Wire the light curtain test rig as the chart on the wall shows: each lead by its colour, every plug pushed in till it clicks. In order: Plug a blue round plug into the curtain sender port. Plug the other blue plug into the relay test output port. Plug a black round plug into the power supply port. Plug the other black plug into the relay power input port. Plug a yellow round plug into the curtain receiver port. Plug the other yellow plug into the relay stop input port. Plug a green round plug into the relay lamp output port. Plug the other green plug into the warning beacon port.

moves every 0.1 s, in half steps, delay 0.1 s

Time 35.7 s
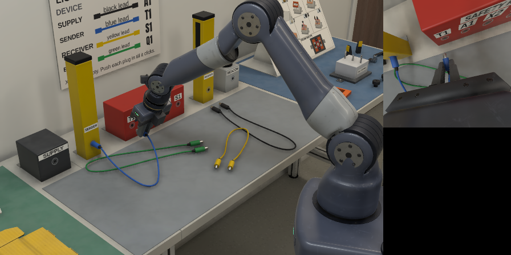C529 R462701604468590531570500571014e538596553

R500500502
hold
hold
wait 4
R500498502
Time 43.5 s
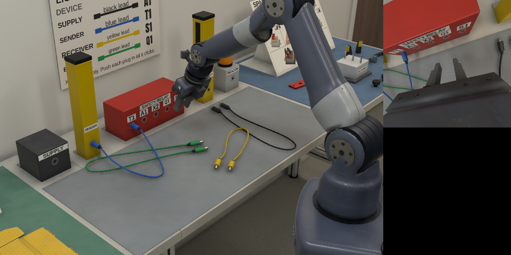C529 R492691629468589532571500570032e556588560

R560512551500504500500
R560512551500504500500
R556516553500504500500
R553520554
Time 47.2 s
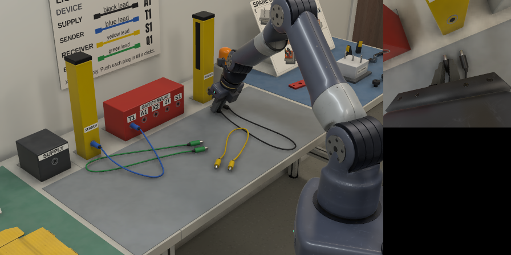C529 R519711661470589534575500566014e564602584

R500456498
R502444498
R507434497
R515430497
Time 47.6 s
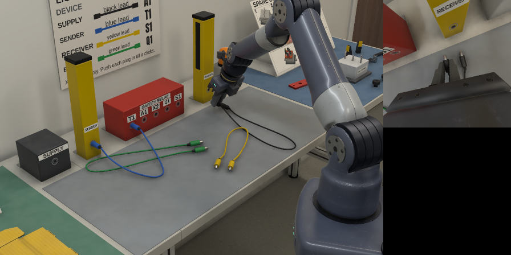C529 R519703660470589534575500566014e565598581

R521428496
R523430494
R519430493
R516428493
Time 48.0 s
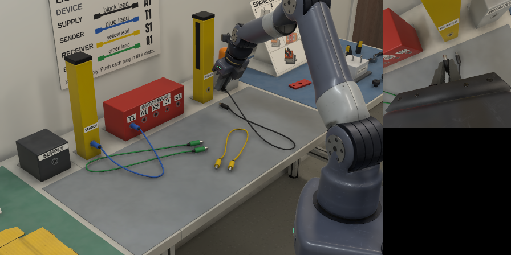C529 R523688660470589534575500566014e570591574

R512428492
R508430489
R505430485500498500500
R501428482
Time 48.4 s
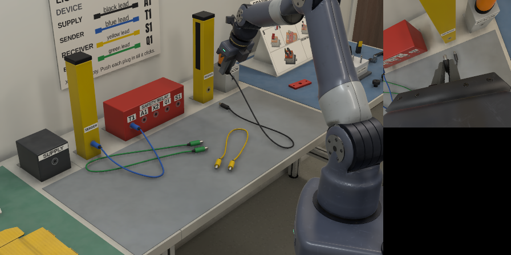C529 R526673658470589534575500566014e573585568

R500430478500498500500
R501430474500496500500
R497432469
R494434464500496500500
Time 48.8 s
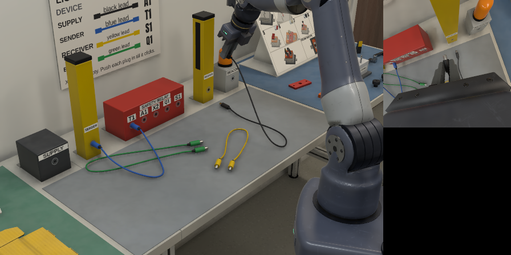C529 R526659654469589534574500567014e576580560

R487440459498496500500
R480446456498496500500
R472452450500496500500
R469460448500496500500
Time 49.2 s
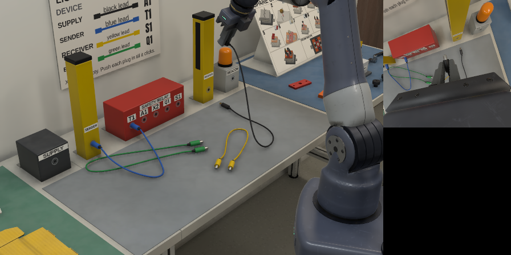C529 R523644645468589532572500569014e578576552

R467464445500496500500
R467468445500496500500
R471474448500496500500
R473480459
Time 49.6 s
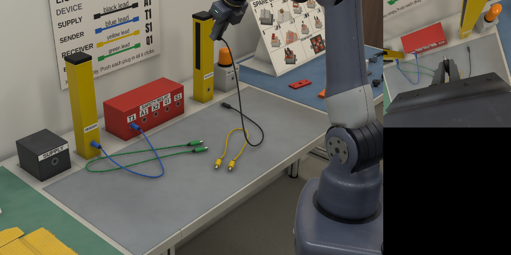C529 R516636633468589532570500571014e579573544

R479486470500498500500
R485490479
R494496489498498502500
hold
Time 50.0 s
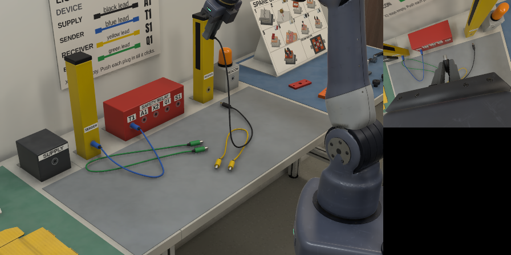C529 R511633627467589532569500572014e579572540

hold
hold
hold
hold
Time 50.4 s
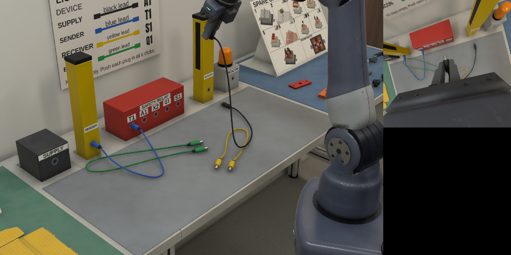C529 R511633626466589530568501573014e579572540

hold
R500500500
hold
hold
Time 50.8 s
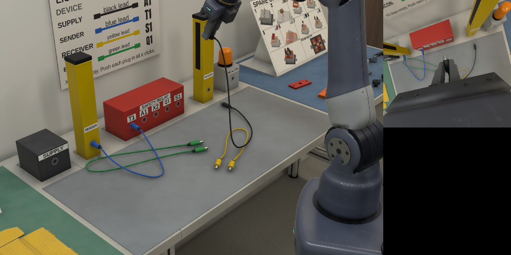C529 R511633626466589530568501573014e579572540

hold
R492498488
R483498479
R473498467
R463498457
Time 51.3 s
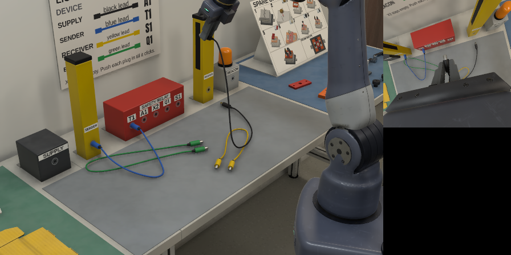C529 R509633624467589530568501573014e579572539

R456500449
R451500444
R449500444
R447502446
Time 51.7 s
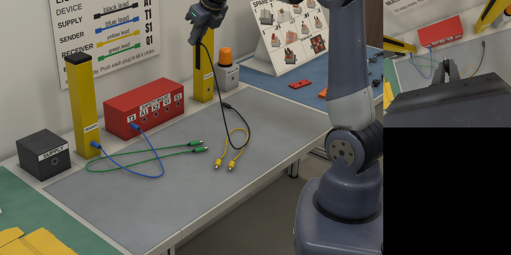C529 R500633613467589531568501573014e578571536

R446504448
R445504445
R447504446
R451504446
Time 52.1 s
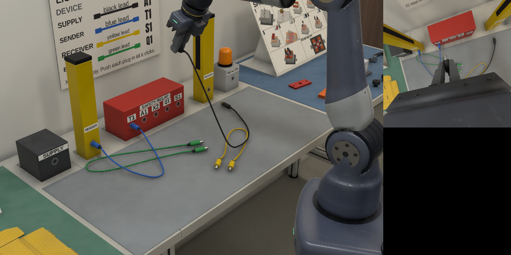C529 R488634601467589531569501573014e575572534

R449504446
R447504446
R446508448
R446510448
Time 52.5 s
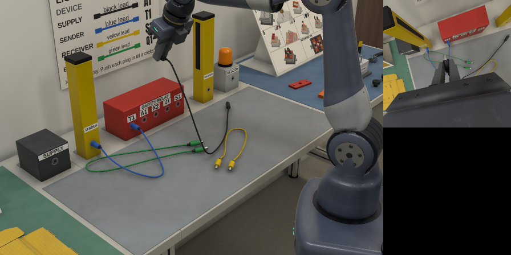C529 R476635590467589531569501573014e570573532

R450514448
R450520448
R452526449
R452530449
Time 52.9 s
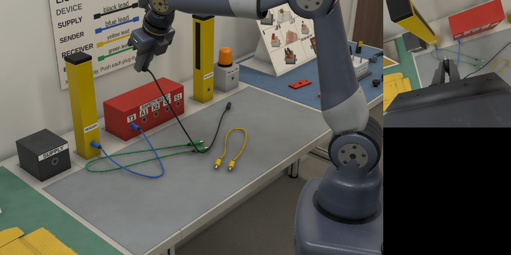C529 R466638580467589531569501573014e563575531

R456532453
R457536456
R457536458
R457538458
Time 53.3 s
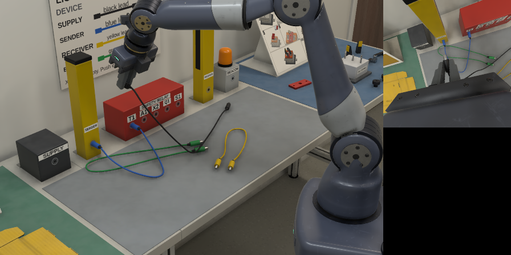C529 R454646568467589531569500573014e554578530

R458542460
R456544464
R455546468
R455548470
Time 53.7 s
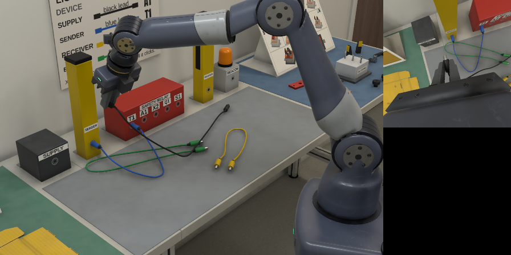C529 R444655559467589531569500573014e545583528

R456552474
R457556478
R461560481
R464560483
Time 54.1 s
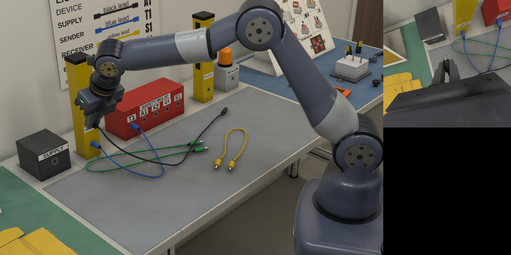C529 R434667553467589530569500573014e534591526

R466562484
R466562486
R467562492
R468562498
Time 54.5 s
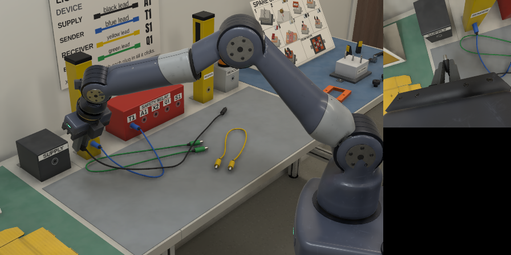C529 R427679550467589530568500573014e525600525

R462562505
R459556515
R464546520
R472536521
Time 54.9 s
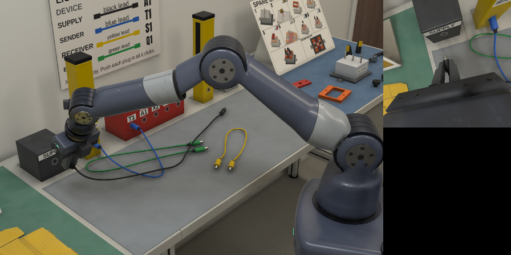C529 R417695550467589530568500573014e516613526

R480524521
R489516518
R494506509
hold
